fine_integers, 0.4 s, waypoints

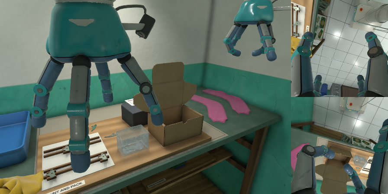R 462 -173 346, 0 0 -100, 58 81 0, 30, tips 0 -22 111, 96 0 109, 0 21 111, -96 0 109. L 429 239 310, 0 0 -100, -55 -83 0, 126, tips 0 73 123, 73 0 123, 0 -73 123, -73 0 123. Base. Camera 236 304 415, 76 -54 -37, -58 -81 0
46160,-17342,34628,-9596,-29907,-12,2955,0,-2165,11099,9623,0,10859,0,2130,11125,-9620,0,10862,42865,23882,31009,30078,-9035,82,12610,0,7273,12311,7280,0,12308,0,-7280,12308,-7280,0,12308,0,0,0

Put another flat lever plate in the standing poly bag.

46439,-17295,34428,-9468,-29948,-15,2977,0,-2139,11129,9659,0,10846,0,2122,11153,-9654,0,10850,42989,23865,30981,30080,-9006,40,12610,0,7274,12311,7281,0,12307,0,-7281,12307,-7280,0,12308,2603,-218,-1302
